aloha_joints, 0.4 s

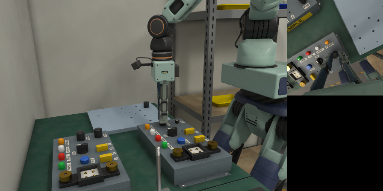R joints -54 48 -61 125 62 48 147, 420 29 67, 0 0 -100, -25 -97 0, 23. Torso joints 380. Base. Camera 713 704 348, -31 -91 -28, -94 33 -3
[-0.949, 0.832, -1.070, 2.175, 1.076, 0.830, 2.563, 0.16, 0.380, 0.000, 0.000, 0.000]

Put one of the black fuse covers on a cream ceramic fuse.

[-0.947, 0.833, -1.065, 2.177, 1.080, 0.824, 2.554, 0.27, 0.380, 0.000, 0.000, 0.000]
